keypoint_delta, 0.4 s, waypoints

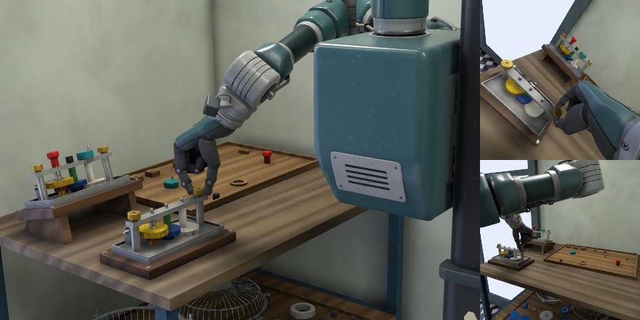R -86 423 1331, 0 100 0, -88 0 48, 6, tips 10 31 124, 17 60 125, 7 44 72, -10 41 64, -22 40 58. Camera 518, -1 27 96, 100 3 0

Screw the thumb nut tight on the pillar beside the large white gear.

R501499500504501498495501503t507495500i497506500m500500499r500500500l500500500
